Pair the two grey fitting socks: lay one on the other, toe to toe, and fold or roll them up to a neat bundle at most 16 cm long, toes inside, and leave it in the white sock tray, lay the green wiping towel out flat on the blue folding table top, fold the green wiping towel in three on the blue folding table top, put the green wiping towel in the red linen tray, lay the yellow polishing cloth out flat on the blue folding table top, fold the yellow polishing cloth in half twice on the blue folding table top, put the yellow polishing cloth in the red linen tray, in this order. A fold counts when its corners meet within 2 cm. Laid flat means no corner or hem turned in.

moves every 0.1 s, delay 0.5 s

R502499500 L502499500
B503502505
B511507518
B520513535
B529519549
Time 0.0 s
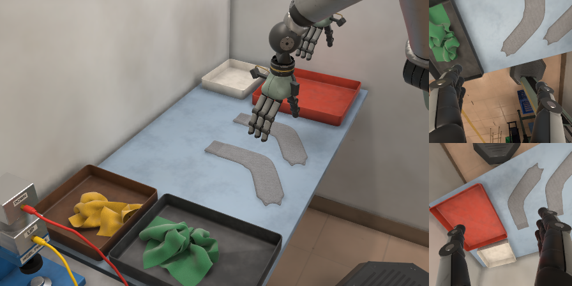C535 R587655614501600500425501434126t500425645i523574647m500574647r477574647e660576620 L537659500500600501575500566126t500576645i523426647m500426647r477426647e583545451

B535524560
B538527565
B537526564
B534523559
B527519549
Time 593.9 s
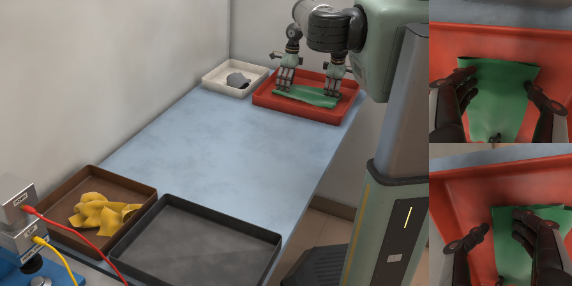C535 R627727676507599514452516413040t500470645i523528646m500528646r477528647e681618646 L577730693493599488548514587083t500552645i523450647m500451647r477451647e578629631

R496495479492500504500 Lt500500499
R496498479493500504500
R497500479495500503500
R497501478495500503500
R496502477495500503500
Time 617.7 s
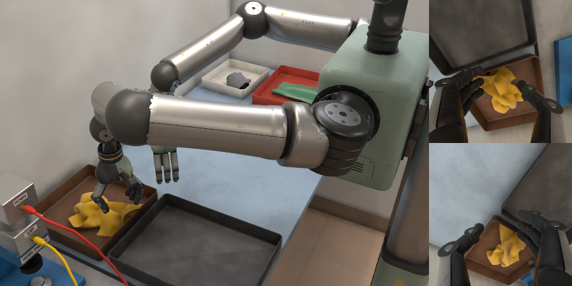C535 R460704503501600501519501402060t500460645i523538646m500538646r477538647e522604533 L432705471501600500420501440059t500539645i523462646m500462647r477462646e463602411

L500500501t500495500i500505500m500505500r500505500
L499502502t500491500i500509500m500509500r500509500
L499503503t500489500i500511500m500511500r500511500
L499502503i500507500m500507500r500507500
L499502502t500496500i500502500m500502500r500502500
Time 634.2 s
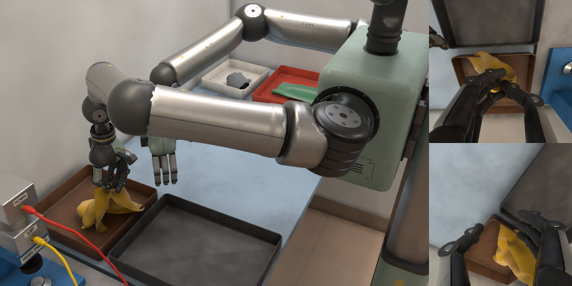C535 R461704504500600501520501402060t500460645i523538646m500538646r477538647e523604535 L430693476501600500442500419000t500509645i523501645m500492647r477504644e464599414

R505498503500499500500 L504494502499498500500e501494506
R505497503 L504494502
R506498503 L503494502500499501500
R506499502 L504494502500498501500
R506498502500499500500 L503493502500498500500
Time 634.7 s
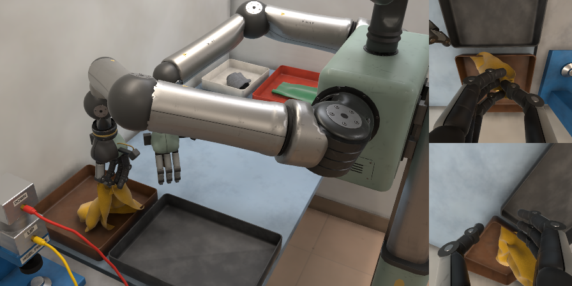C535 R463703505500600501521501402060t500460645i523538646m500538646r477538647e524603538 L431690477501600500445500417000t500509645i523501645m500492647r477504644e465597415

R506497502 L503494502
R506497502 L504494502500499500500
R505498502 L504494502500498500500
R505498502500499500500 L504493501500498500500e501495504
R505498503 L504493501500498500500
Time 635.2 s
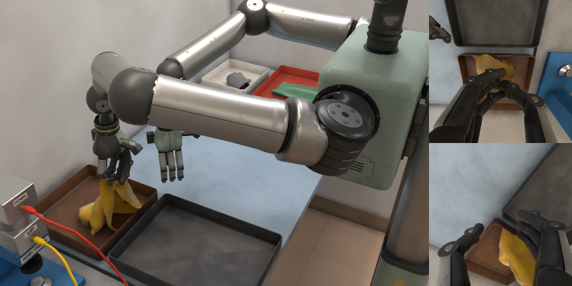C535 R465703506500600501523501403060t500460645i523538646m500538646r477538647e525602540 L432687478500600499447500415000t500509645i523501645m500492647r477504644e465594415

R505497503 L504493502
R506497503 L503494502500499500500
R506498502500499500500 L503494502500498500500e502495505
R505498502 L503494502
R505498503 L503493501500499500500
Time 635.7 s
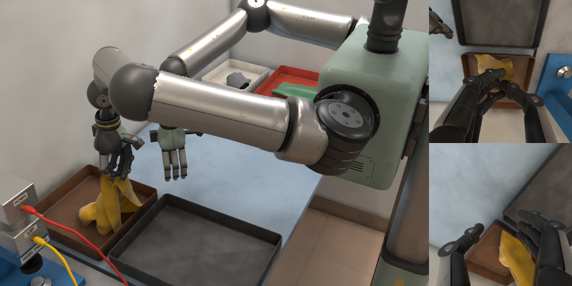C535 R467702507500600501524501403060t500460645i523538646m500538646r477538647e526600543 L433684478500600500450500413000t500509645i523501645m500492647r477504644e465592415

R505498503 L503493501500498500500
R505498502500499500500 L504494501e502495505
R505498502e501496500 L504495502500499500500
R506498502 L504494502500498500500
R506498503 L504493501
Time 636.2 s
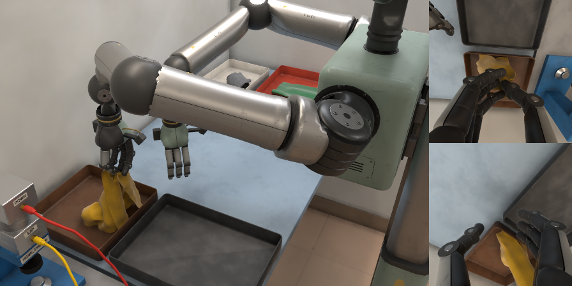C535 R469701508500600501525501403060t500460645i523538646m500538646r477538647e527600545 L434681479501600500452500412000t500509645i523501645m500492647r477504644e466589416

R505498502500499500500 L503493501500499500500e502495505
R505498502 L503494501500498500500
R505497503 L504494502
R505497503 L504493502500499500500
R505498502500499500500 L504493502500498501500e502494506
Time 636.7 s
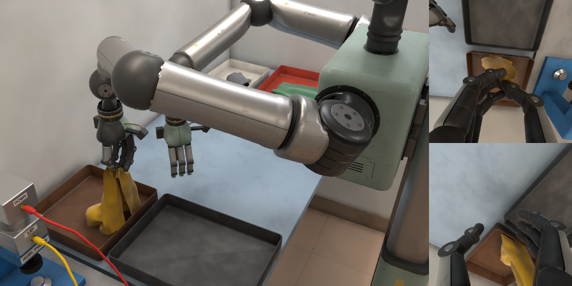C535 R471701509500600501526501403060t500460645i523538646m500538646r477538647e528598547 L435679480501600500455500411000t500509645i523501645m500492647r477504644e467587416

R505499502 L504494502
R506498503 L505494502500499500500
R506498503 L504494502
L503496501500499500500
hold
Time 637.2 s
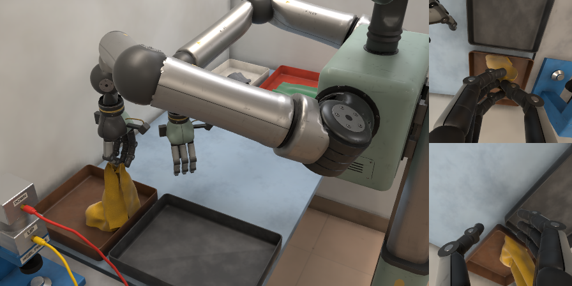C535 R473700510500600501527501404060t500460645i523538646m500538646r477538647e529597549 L436676481500600500458500409000t500509645i523501645m500492647r477504644e468584417

hold
hold
hold
hold
R503498502499498503500 L501494501
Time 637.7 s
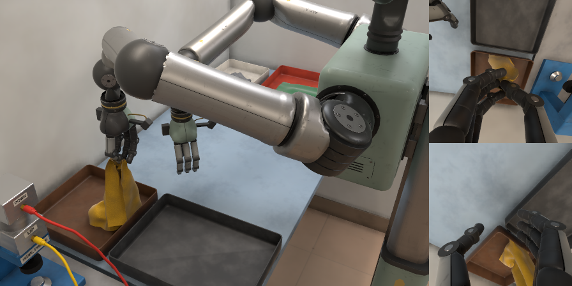C535 R474699511500600501527501404060t500460645i523538646m500538646r477538647e529596550 L437674481501600500459500409000t500509645i523501645m500492647r477504644e469583417

R503497503497496506500 L501488501
R505496504494495509500 L502482501e505487506
R506495505492494512500 L502478501e508481508
R507494505491494513500 L502475501
R506494505490494513500 L502476500
R505494505490493512500 L501477499
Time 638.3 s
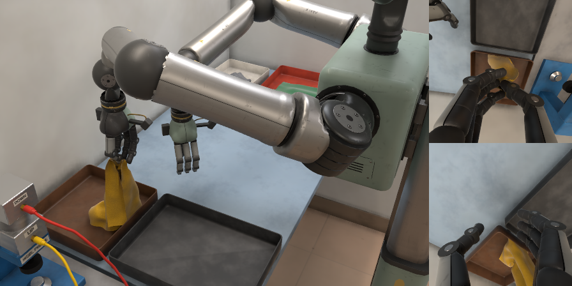C535 R474699511497600500529501404060t500460645i523538646m500538646r477538647e531596554 L437673481501600500459500409000t500509645i523501645m500492647r477504644e469582417

R504494505491493512500 L501477500e509486509
R505494505491494513500 L501476501e512481511
R506494505491494513500 L502475501
R506495505491493513500 L503476500499499500500
R506496505491493513500 L503477499
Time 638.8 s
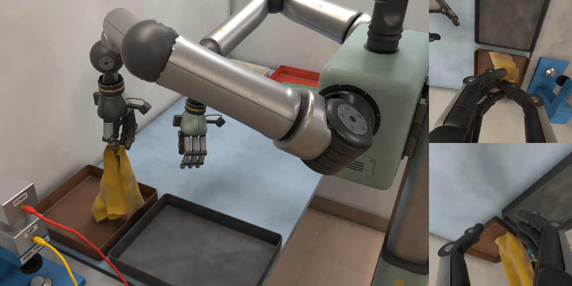C535 R476696514475595481542493409060t500460645i523538646m500538646r477538647e545598574 L437660481500600500459500409000t500509645i523501645m500492647r477504644e473574417

R505496506491494512500 L504477500500500500500e510486507
R504495505491494512500 L506478501e513483508
R505495504491493513500 L507477500
R505495504491493513500 L507477500
R504495505491494513500 L508477501e512487508
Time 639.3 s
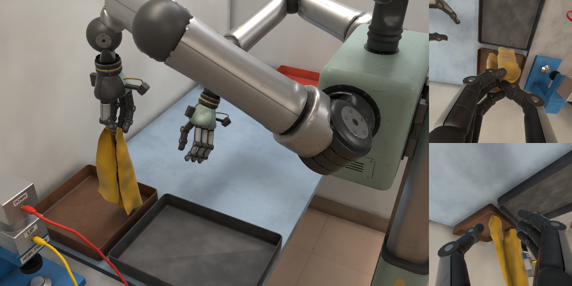C535 R478694516458584465553491416060t500460645i523538646m500538646r477538647e562605589 L437648482501600499460499408000t500509645i523501645m500492647r477504644e478565420

R503496505491494513500 L510479502e515484508
R504496505491494513500 L514482503
R504496504491494513500 L518486503
R504496504491493513500 L521489503
R503496504492493512500 L521491503
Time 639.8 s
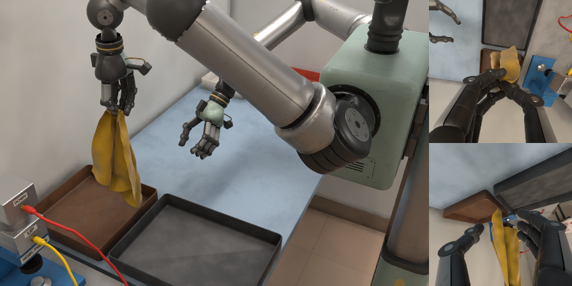C535 R480691518446565447565492424060t500460645i523538646m500538646r477538647e577615597 L440636482500600499460500408000t500509645i523501645m500492647r477504644e485557421

R503496502493495510500e504510500 L517494503e507494501
R502497502495497507500 L513495502
R501498500497498504500
R501499499 L503499499
hold
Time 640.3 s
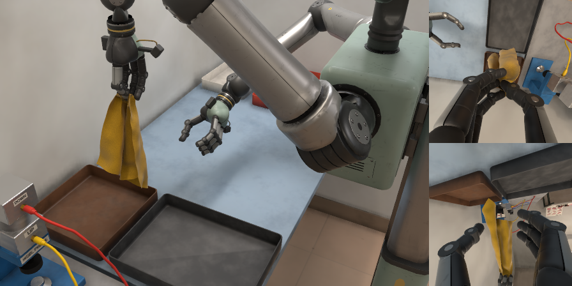C535 R481689521441541431575498434060t500460645i523538646m500538646r477538647e587624600 L449628485500600499460500409000t500509645i523501645m500492647r477504644e490552420

hold
hold
hold
R500499499 L501499498
R500499498 L500499497
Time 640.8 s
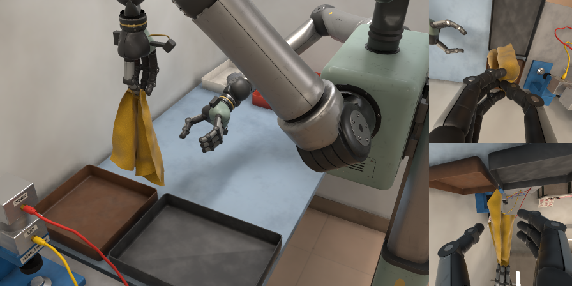C535 R482688521441531426578500438060t500460645i523538646m500538646r477538647e587626600 L453627486500600499460499408000t500509645i523501645m500492647r477504644e491550420

hold
hold
hold
hold
hold
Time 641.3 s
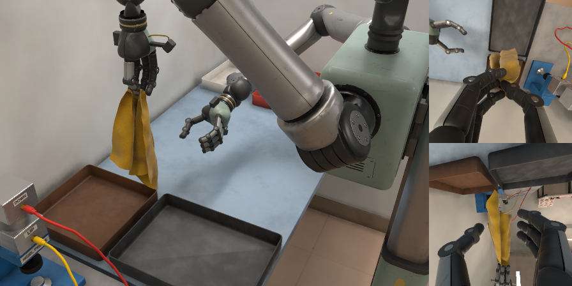C535 R482688521441531426578500437060t500460645i523538646m500538646r477538647e587626600 L453627485501600499460500408000t500509645i523501645m500492647r477504644e491550420

hold
hold
hold
hold
hold
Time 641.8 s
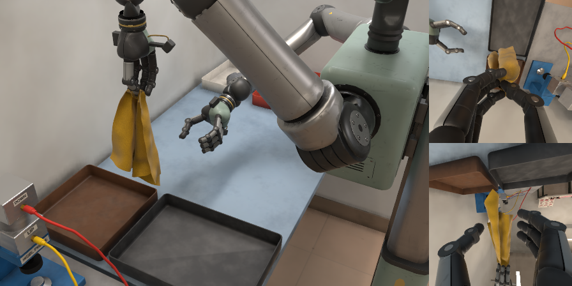C535 R482688521441531426578500437060t500460645i523538646m500538646r477538647e587626600 L453627485501600499460500408000t500509645i523501645m500492647r477504644e491550420

hold
hold
hold
hold
hold
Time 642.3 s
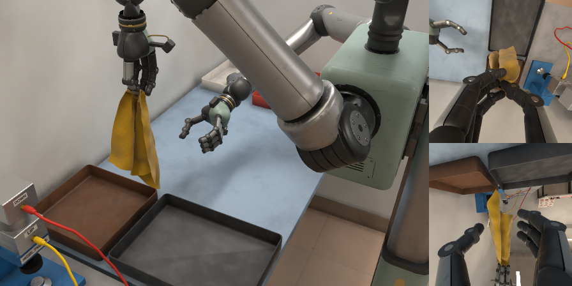C535 R482688521441531426578500437060t500460645i523538646m500538646r477538647e587626600 L453627485501600499460500408000t500509645i523501645m500492647r477504644e491550420

hold
hold
hold
hold
hold
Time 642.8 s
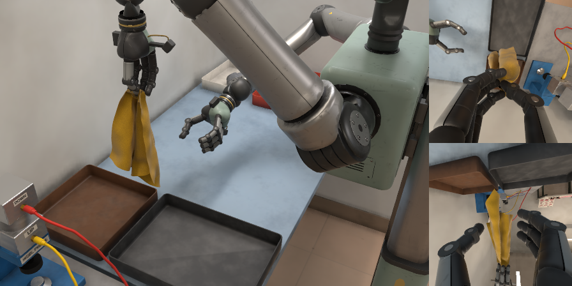C535 R482688521441531426578500437060t500460645i523538646m500538646r477538647e587626600 L453627485501600499460500408000t500509645i523501645m500492647r477504644e491550420

hold
hold
hold
hold
hold
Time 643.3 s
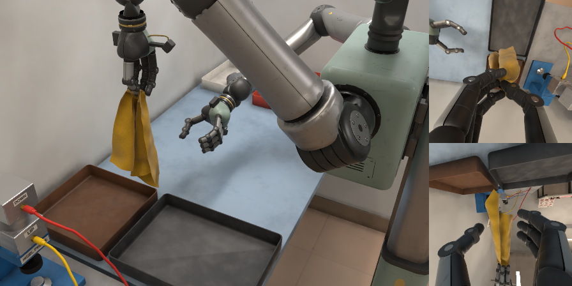C535 R482688521441531426578500437060t500460645i523538646m500538646r477538647e587626600 L453627485501600499460500408000t500509645i523501645m500492647r477504644e491550420

hold
hold
hold
hold
hold
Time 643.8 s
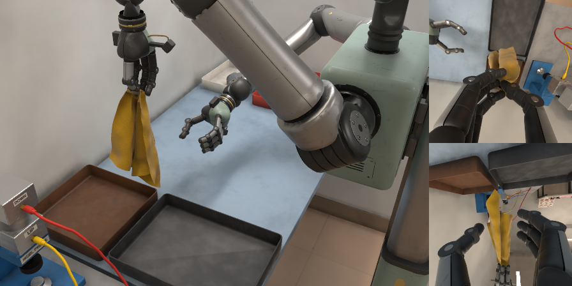C535 R482688521441531426578500437060t500460645i523538646m500538646r477538647e587626600 L453627485501600499460500408000t500509645i523501645m500492647r477504644e491550420

hold
hold
hold
hold
hold
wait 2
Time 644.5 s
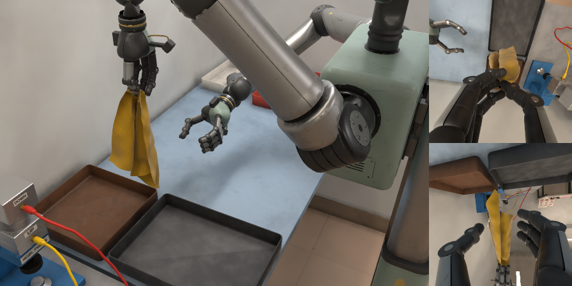C535 R482688521441531426578500437060t500460645i523538646m500538646r477538647e587626600 L453627485501600499460500408000t500509645i523501645m500492647r477504644e491550420

hold
hold
R500498499t500502500i500498500m500498500r500498500 L502499499500502500500
R499497499t500501500i500499500m500499500r500499500 L504499498500505500500
R499496498t500504500i500498500m500498500r500498500 L505500498500508500500
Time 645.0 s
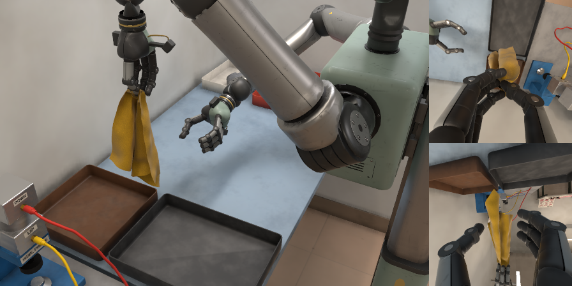C535 R482688521441531426578500437060t500460645i523538646m500538646r477538647e587626600 L453627485501600499460500408000t500509645i523501645m500492647r477504644e491550420

R499495498500500501500t500501500 L506500497501510500500
R499495498t500504500i500496500m500496500r500496500 L506500497500511500500
R499495498499500500500t500505499i500497500m500497500r500497500 L506499497500512500500
R499494498499500500500t500501500i500499500m500499500r500499500 L506499498500511500500e504496500
R499495499t500501500i500499500m500499500r500499500 L506499498500511500500
R500494498499500501500i500499500m500499500r500499500 L506499498500511500500
R500495498 L506500498500511500500
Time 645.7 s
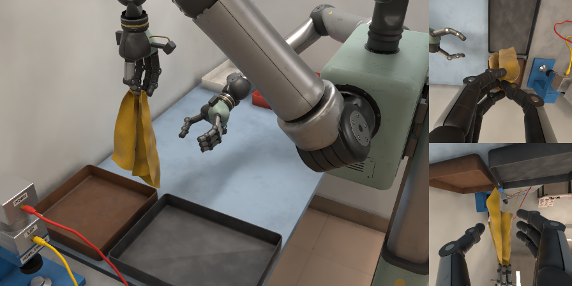C535 R481686521440531426578501437056t500463645i523536646m500536646r477536647e587625600 L455627484501600499446500416000t500509645i523501645m500492647r477504644e492549418

R499495499 L506499497500511500500
R498495499 L506499497500511500500
R498495498500501501500 L506499497501511500500
R499495498 L506500498501511500500
R500495498499500501500 L506499498500511500500
